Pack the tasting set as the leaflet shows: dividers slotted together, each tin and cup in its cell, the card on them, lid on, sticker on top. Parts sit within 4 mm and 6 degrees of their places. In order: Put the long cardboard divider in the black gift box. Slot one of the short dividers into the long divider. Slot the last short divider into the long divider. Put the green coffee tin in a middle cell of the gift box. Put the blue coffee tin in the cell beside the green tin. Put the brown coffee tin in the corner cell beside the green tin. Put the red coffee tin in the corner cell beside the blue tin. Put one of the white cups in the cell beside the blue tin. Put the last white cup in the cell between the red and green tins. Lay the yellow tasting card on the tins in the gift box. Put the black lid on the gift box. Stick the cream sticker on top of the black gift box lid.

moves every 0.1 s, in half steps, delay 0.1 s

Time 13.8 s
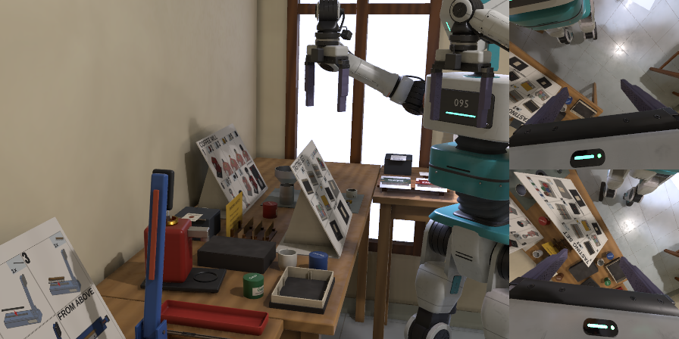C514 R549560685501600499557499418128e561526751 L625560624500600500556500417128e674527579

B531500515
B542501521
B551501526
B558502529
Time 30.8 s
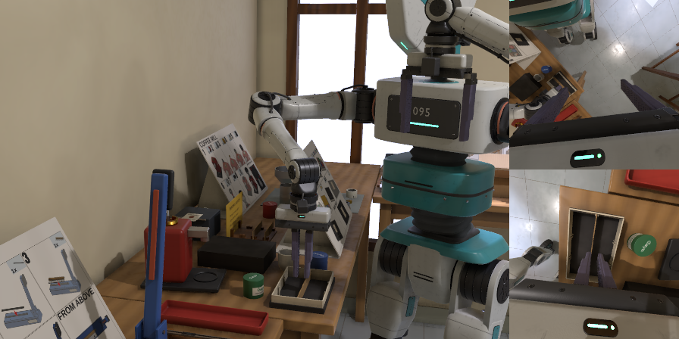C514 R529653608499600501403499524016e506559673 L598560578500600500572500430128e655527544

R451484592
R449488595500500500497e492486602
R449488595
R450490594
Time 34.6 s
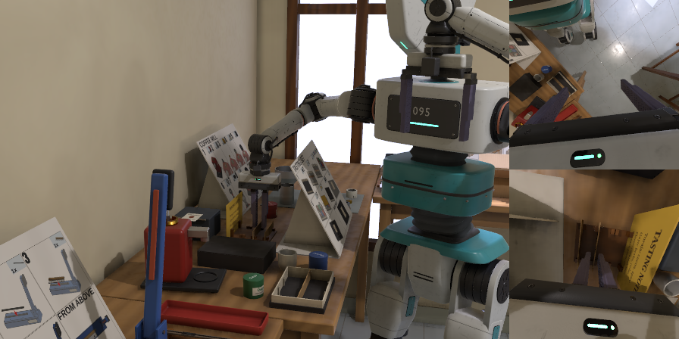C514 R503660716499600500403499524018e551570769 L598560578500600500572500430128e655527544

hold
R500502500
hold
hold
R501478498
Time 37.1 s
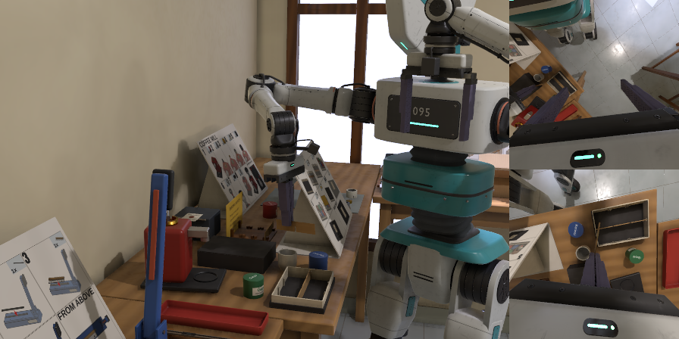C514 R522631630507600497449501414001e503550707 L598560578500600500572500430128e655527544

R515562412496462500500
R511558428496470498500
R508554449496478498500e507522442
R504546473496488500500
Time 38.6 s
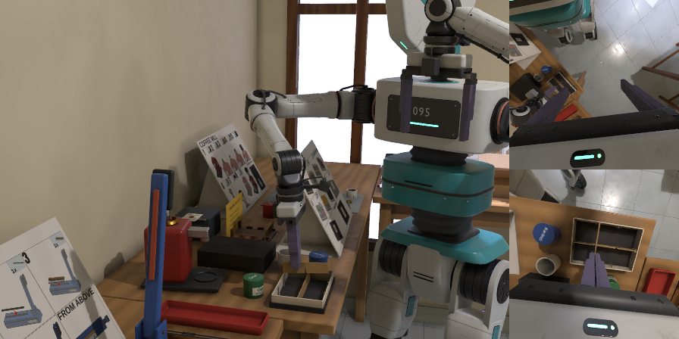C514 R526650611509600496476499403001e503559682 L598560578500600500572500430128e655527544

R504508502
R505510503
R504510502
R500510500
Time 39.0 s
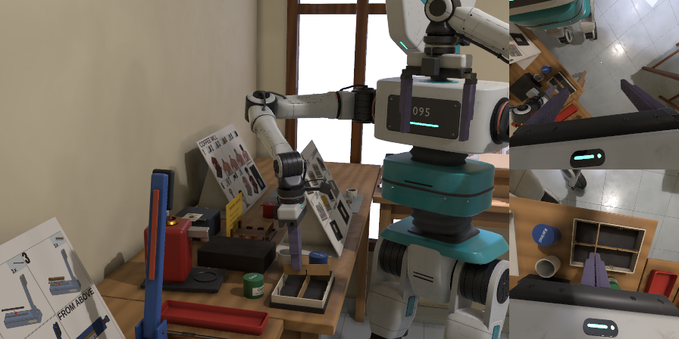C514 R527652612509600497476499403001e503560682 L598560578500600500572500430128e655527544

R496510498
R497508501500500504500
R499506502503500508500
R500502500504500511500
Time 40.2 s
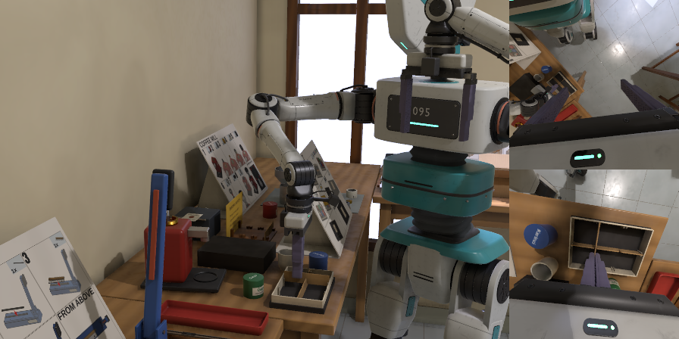C514 R527657611500600499476499403001e505561677 L598560578500600500572500430128e655527544

R500510500
R500510500
R500510500
R500510500
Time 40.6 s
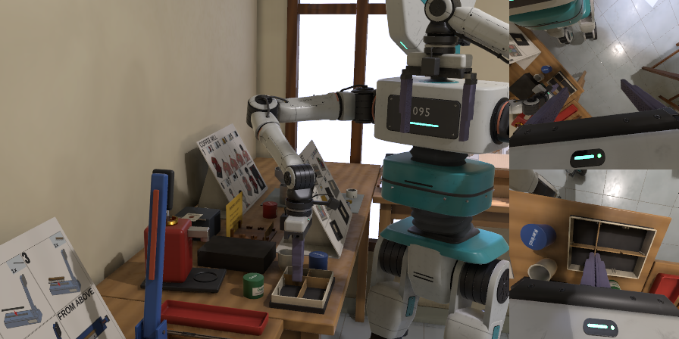C514 R527660611500600499476499403001e505562676 L598560578500600500572500430128e655527544

R500510500
hold
R500506500
hold
R500500500
hold
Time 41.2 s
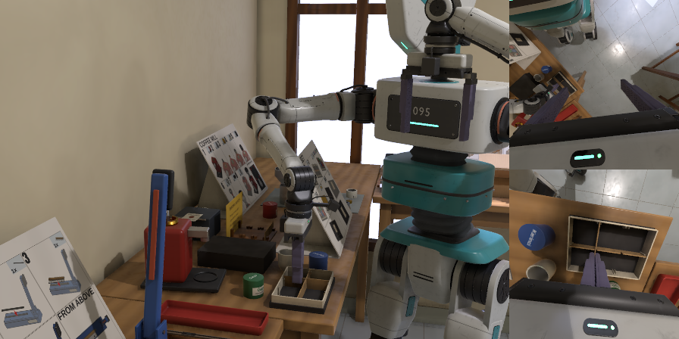C514 R527660611500600499476499403001e505563676 L598560578500600500572500430128e655527544

hold
hold
hold
hold
R500500500500500500515
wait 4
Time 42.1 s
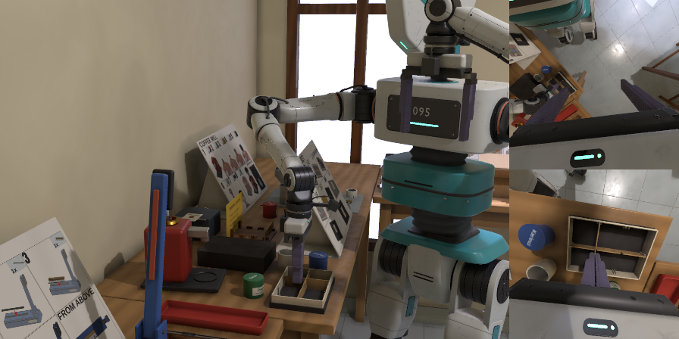C514 R527660611500600499476499403007e505563676 L598560578500600500572500430128e655527544

hold
hold
R500486500
R500464500500502500500
R500444500500506500505
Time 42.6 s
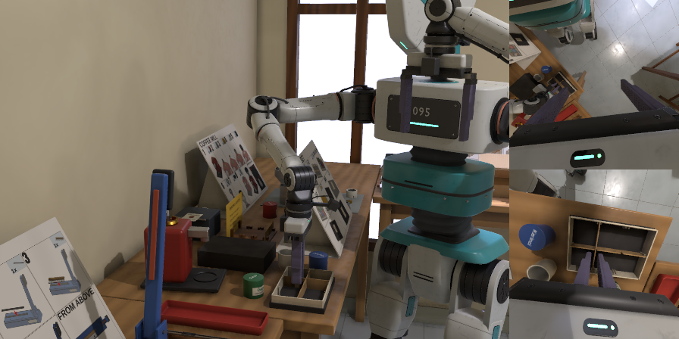C514 R527659611500600499476499403016e505562676 L598560578500600500572500430128e655527544

R500430500500510500500
R500418500500518500500
R500408500500526500500
R496406514500532500497
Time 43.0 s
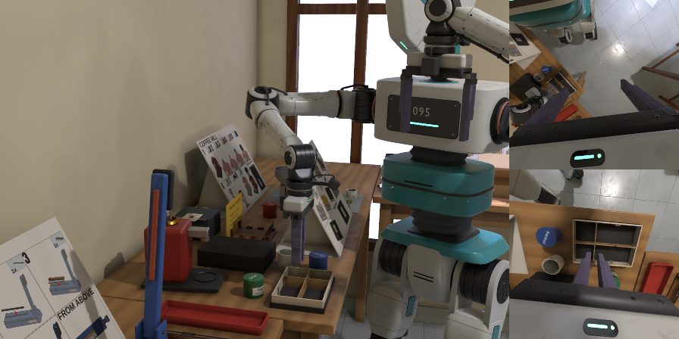C514 R527644611499600499468498405021e504555679 L598560578500600500572500430128e655527544

R489412532503538499500e497454545
R476434557503540499500e496464565
R465464579500536500500e495484590
R460486591500534500500
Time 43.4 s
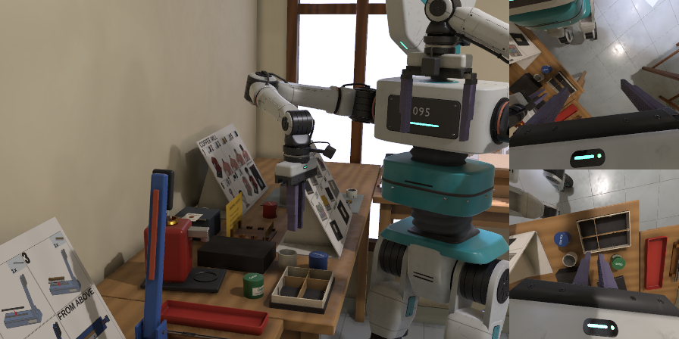C514 R525626618499600499443499418018e503546689 L598560578500600500572500431128e655527544

R456496594503532499500
R455500596503532499500
R457500597502532501500
R462498599502530501500
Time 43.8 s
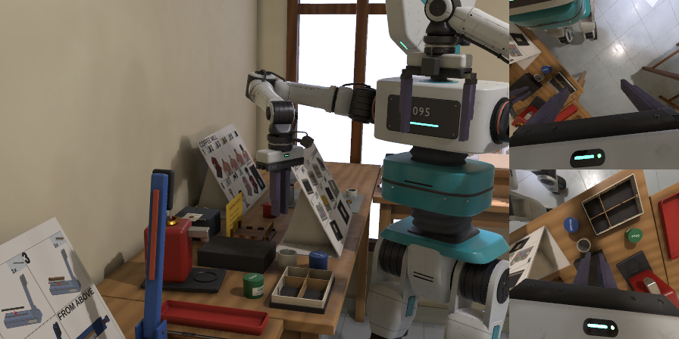C514 R516624636499600499426499433018e504548713 L598560578500600500572500430128e655527544

R467498599503530499500
R473500600502532501500
R484502605502532501500
R497502607500532500500
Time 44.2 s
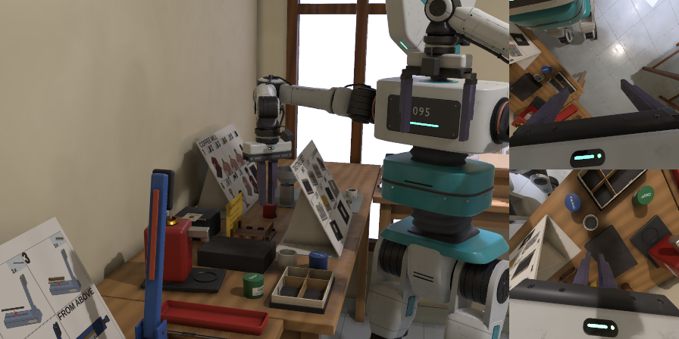C514 R508623661499600499411499455018e512554736 L598560578500600500572500430128e655527544

R508500605500532500500
R514500602503532499500e580546575
R515500600503532499500
R514500602503530499500
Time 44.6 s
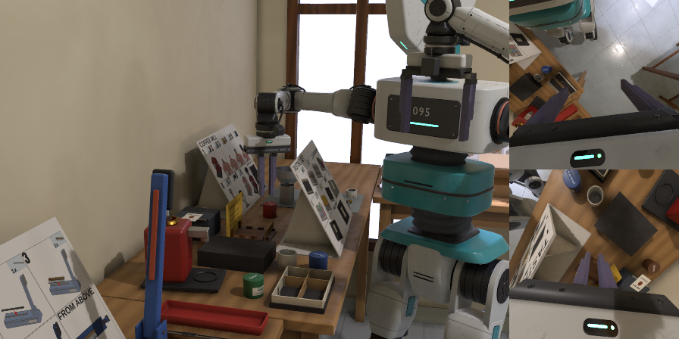C514 R509624685499600499402499479018e529564757 L598560578500600500572500431128e655527544

R514500603503530499500
R512514596503532499500e596500545
R510536587503536499500e594484540
R506556558502534501500e565492522
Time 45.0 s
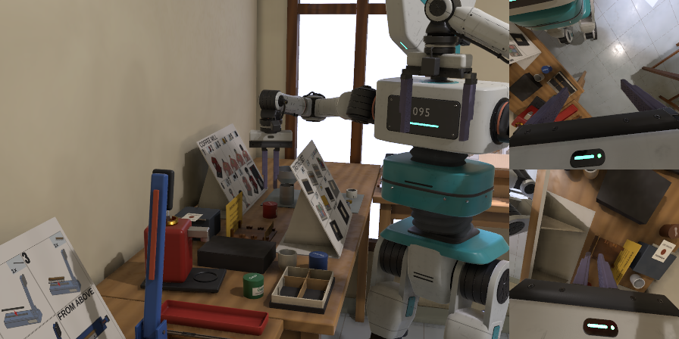C514 R512625707499600499400499503018e551570769 L598560578500600500572500430128e655527544

R502574523502526501500e529500509
R498578504502516501500e502498501
R497570496502508501500e490500498
R499558497
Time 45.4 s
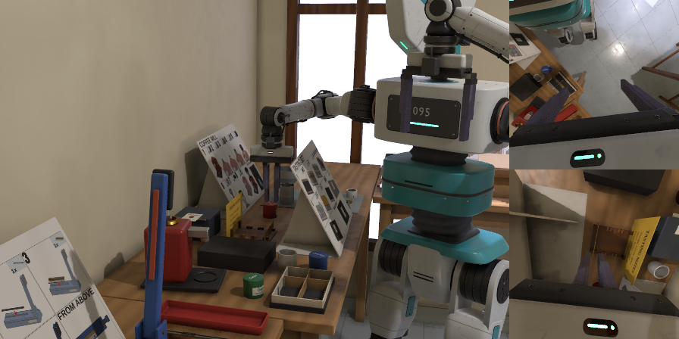C514 R512640714499600500403499523018e560569772 L598560578500600500572500431128e655527544

R500546500
R500530500
hold
hold
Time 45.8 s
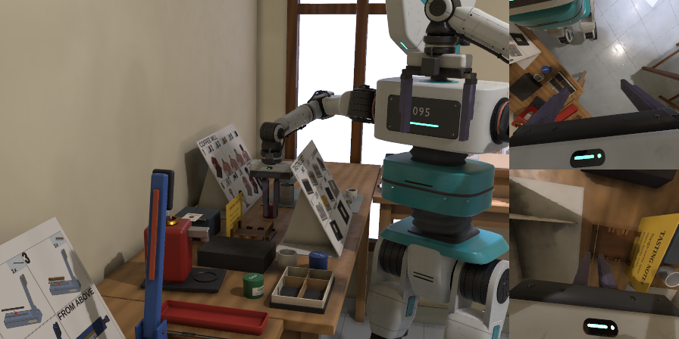C514 R512650714499600501403499524018e558569771 L598560578500600500572500430128e655527544

hold
hold
R501514498
R501528498
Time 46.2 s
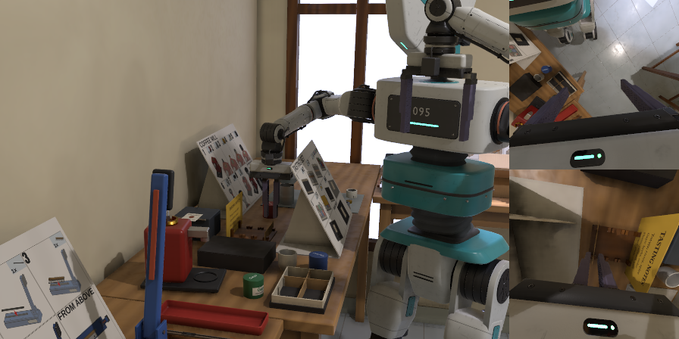C514 R512651714499600501403499524018e558569771 L598560578500600500572500430128e655527544

R501532498e495508497
R502530496e496504500
R503526499e494498499
R502522501e496504498
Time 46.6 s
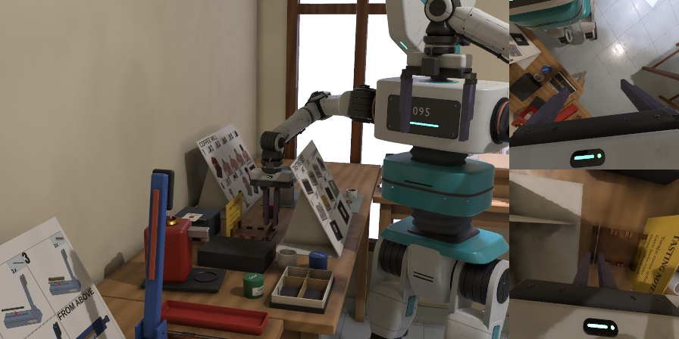C514 R513658713499600501403499524018e556569771 L598560578500600500572500430128e655527544

R499512502e498502499
hold
R500500500
R500500500498500499482
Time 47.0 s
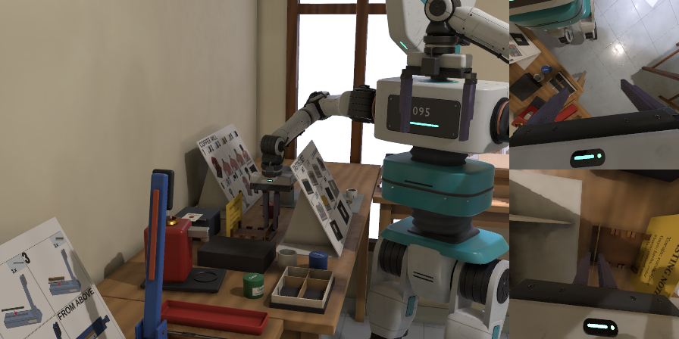C514 R513660714499600501403499524018e555569771 L598560578500600500572500430128e655527544

R502500501
R502500501500500500500
hold
hold
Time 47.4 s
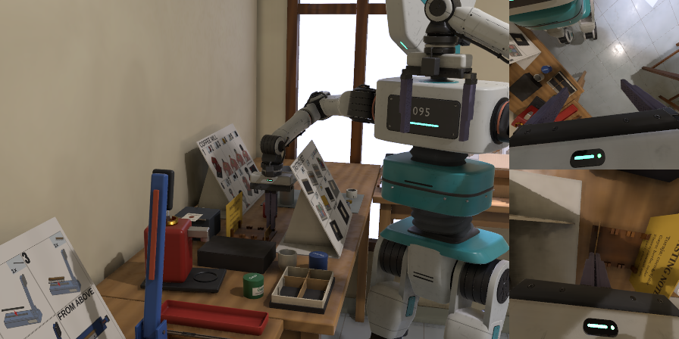C514 R513660714499600500403499524001e556569771 L598560578500600500572500430128e655527544

hold
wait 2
R501476498
R499454493500496500500
R495446473500488500500e486500496
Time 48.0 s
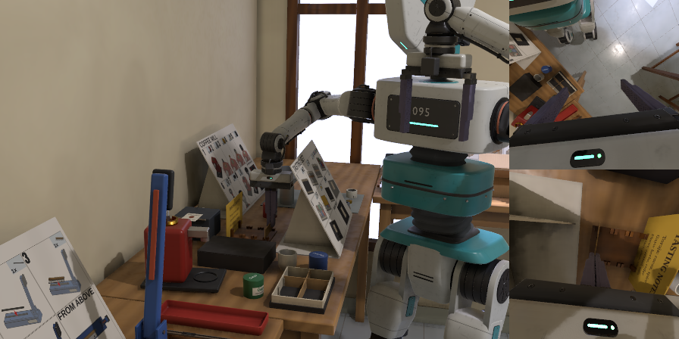C514 R512658714499600500403499524001e556569771 L598560578500600500572500430128e655527544

R488450450498480499500e458500485
R481454423498470499500e425492472
R478456406499462497500e401488456
R479458399499460497500
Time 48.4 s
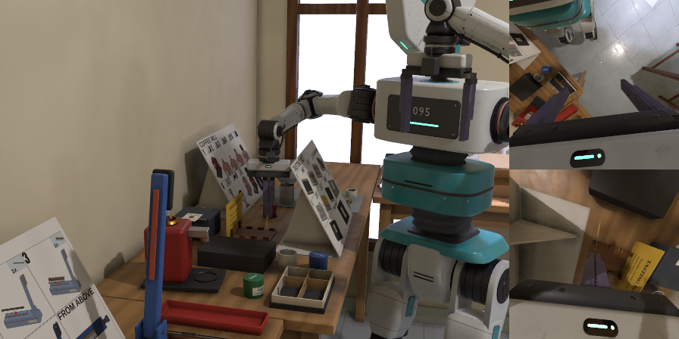C514 R510645700499600499400499505001e547568768 L598560578500600500572500430128e655527544

R481462399496460498500
R485470396496460498500
R485476391496460498500
R485484389496460498500
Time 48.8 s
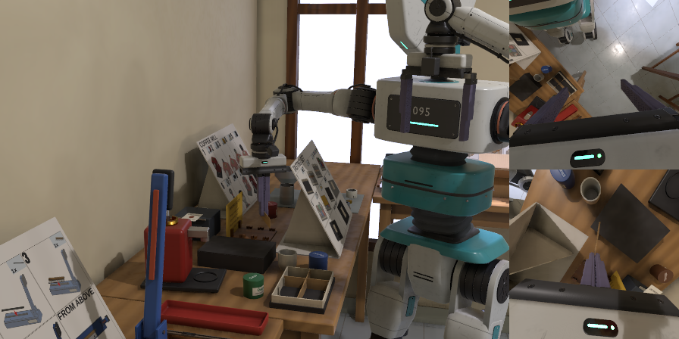C514 R506638677501600498403501474001e525562753 L598560578500600499572500430128e655527544

R489490391496460498500
R498494391496460500500
R505498390496460500500e452472394
R517502393496462498500e462474392
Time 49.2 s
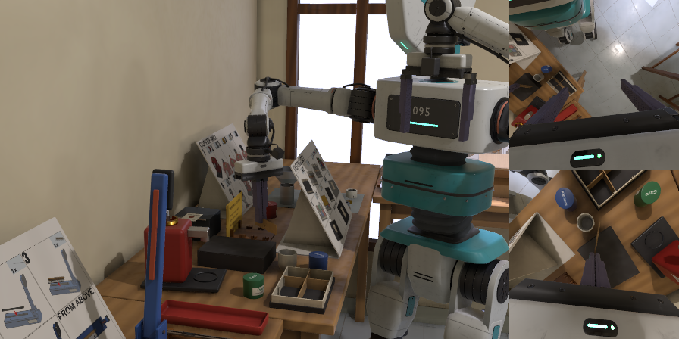C514 R504636653503600497416501446001e509555731 L598560578500600499572500430128e655527544

R527502395496462498500
R536508400496460500500
R538514401496460500500
R539520401496460498500
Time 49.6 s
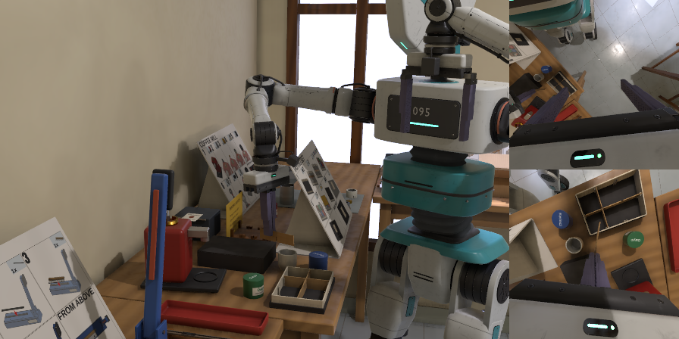C514 R511637630505600497436501423001e503551707 L598560578500600500572500430128e655527544

R540522400495460497500
R539524401495462497500e510514399
R537526407496462500500e516516404
R529530423496468500500e518520418
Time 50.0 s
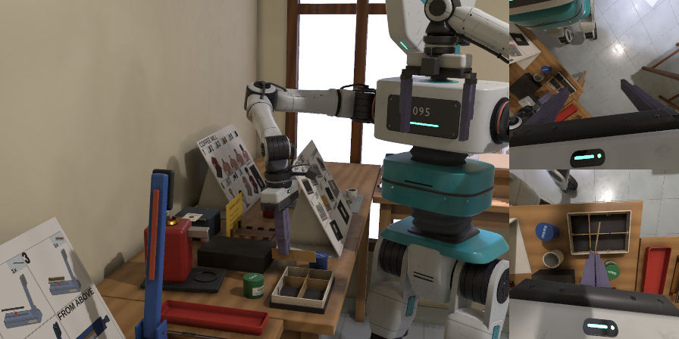C514 R520642608508600497462500408001e503553683 L598560578500600499572500430128e655527544

R522534444496478498500
R510534469497488501500
R502532490
R498518499
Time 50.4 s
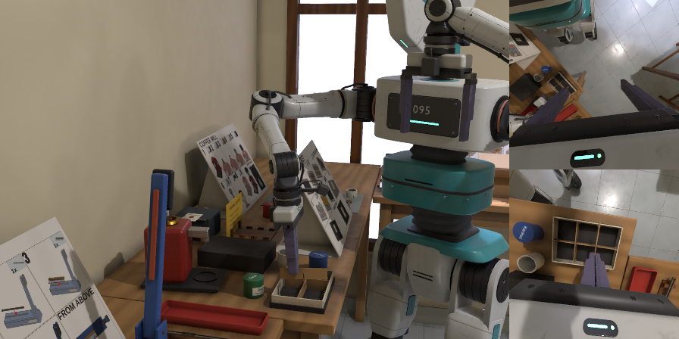C514 R524650597509600497476499403001e507558669 L598560578500600500572500430128e655527544

hold
hold
hold
hold
R498502499
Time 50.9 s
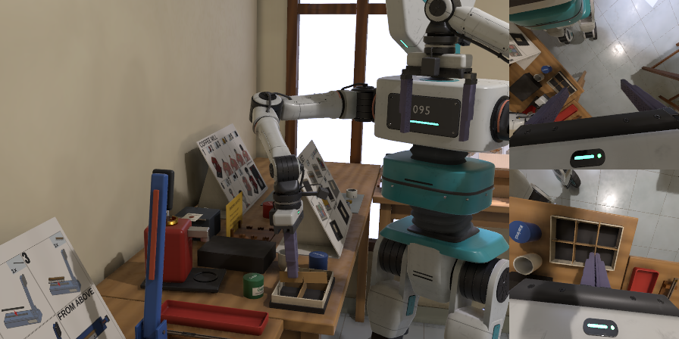C514 R524651598509600496476499403001e507559669 L598560578500600500572500430128e655527544

R496504498
R496508498
R498510499
R498510499
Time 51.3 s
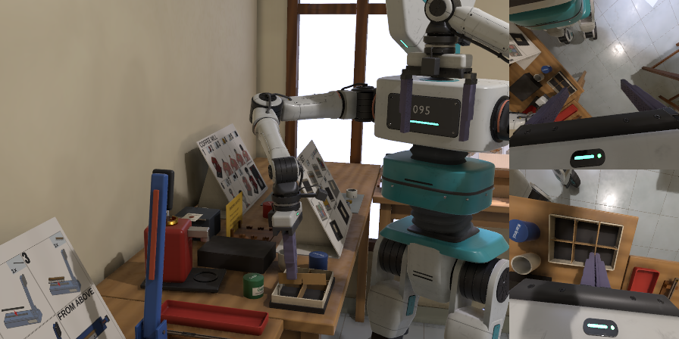C514 R523652597509600496476499403001e507560669 L598560578500600500572500430128e655527544

R496508500
R496506500501500503500
R497504501501500507500
R498502499502500510500
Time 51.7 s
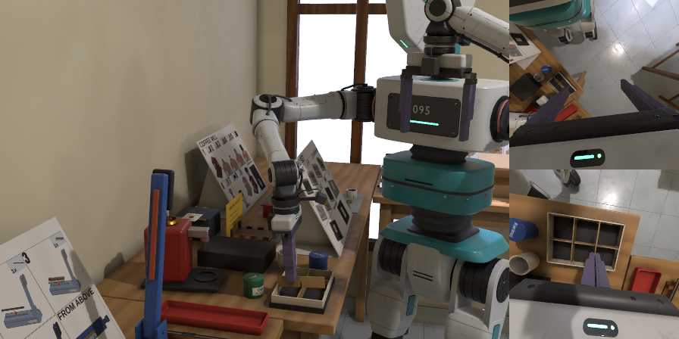C514 R523654597507600497476499403001e507561668 L598560578500600500572500430128e655527544

R501502498503500512500
R501504498502500510500
R503506499
R503508499
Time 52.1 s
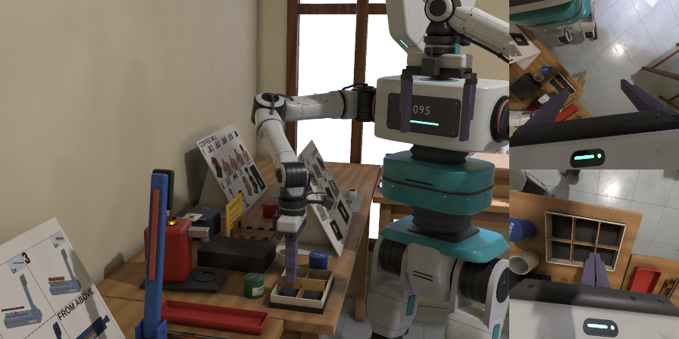C514 R523655597500600498476498403001e508559666 L598560578500600500572500430128e655527544

R503510499
R502512501
R500512500
R500510500
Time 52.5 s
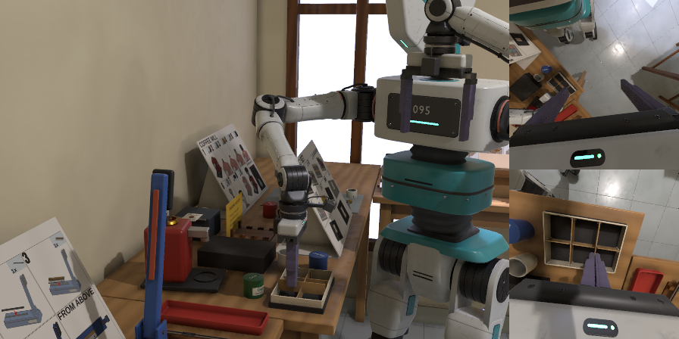C514 R523657597500600499476499403001e509561665 L598560578500600500572500430128e655527544

R500510500
R500512500
R500512500
R500510500
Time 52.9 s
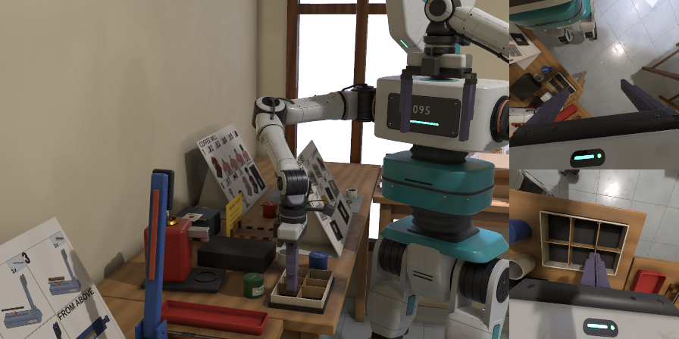C514 R523659597500600498476499403001e509562665 L598560578500600500572500430128e655527544

R500508500
R498506499
hold
hold
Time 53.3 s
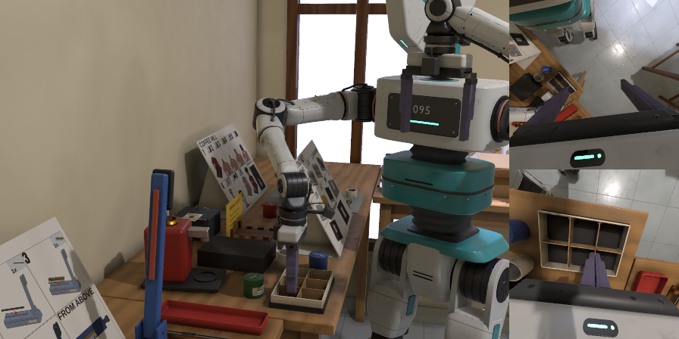C514 R523661597500600499476499403001e509563664 L598560578500600500572500430128e655527544

hold
R500500500
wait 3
R498500499500500500515
hold
hold
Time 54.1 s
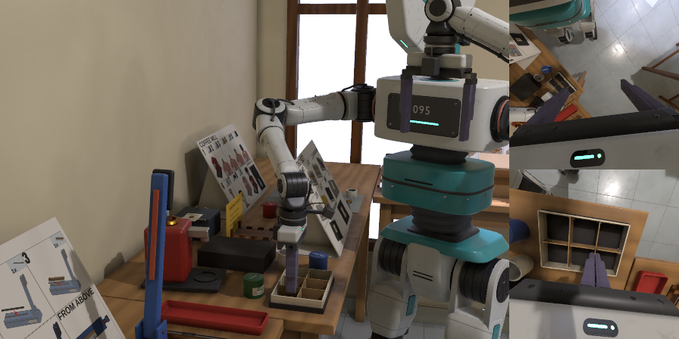C514 R523661597500600499476499403001e509563664 L598560578500600500572500430128e655527544

hold
hold
hold
R500494500
R499478502
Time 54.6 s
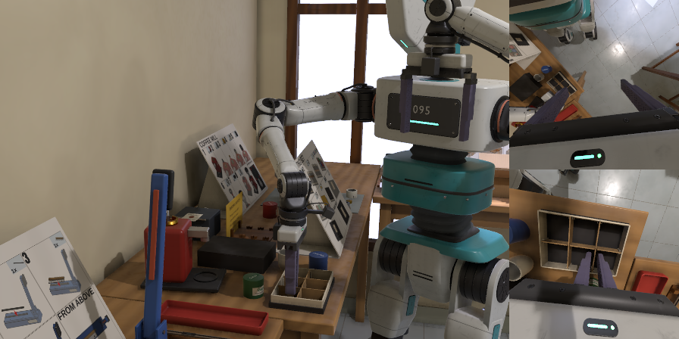C514 R523661597500600499476499403016e509563664 L598560578500600500572500430128e655527544

R490462502500498500540
R478456505500492500540
R461456508500484500540
R440462516502474501540
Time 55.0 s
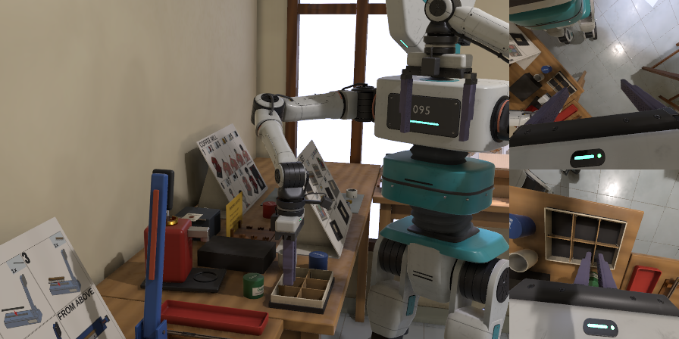C514 R521655597500600498477498403016e508559667 L598560578500600500572500430128e655527544

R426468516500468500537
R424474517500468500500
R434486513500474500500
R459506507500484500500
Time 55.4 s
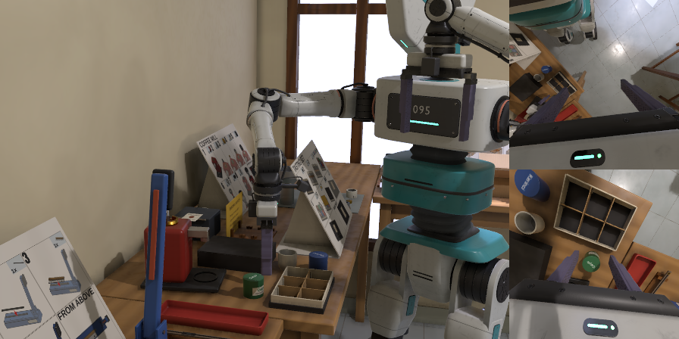C514 R506646601500600498500498400074e506557673 L598560578500600500572500430128e655527544

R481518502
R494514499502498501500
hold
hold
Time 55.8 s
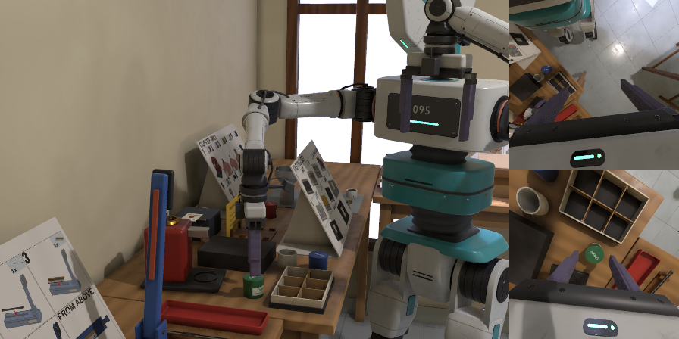C514 R500648601501600499508499400074e506558673 L598560578500600500572500430128e655527544

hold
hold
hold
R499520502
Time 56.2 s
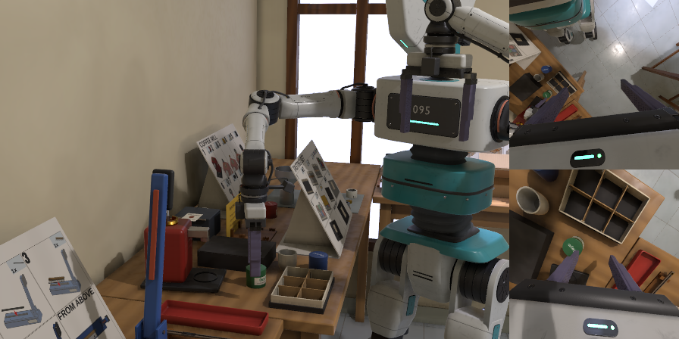C514 R500648601500600499508499400074e506558673 L598560578500600500572500430128e655527544

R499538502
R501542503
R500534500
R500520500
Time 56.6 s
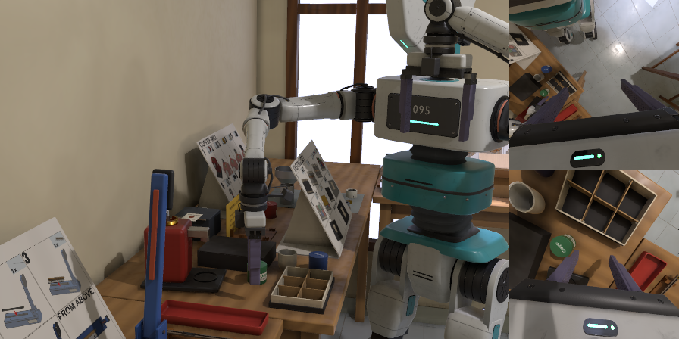C514 R500654602501600499508499400074e506562672 L598560578500600500572500430128e655527544

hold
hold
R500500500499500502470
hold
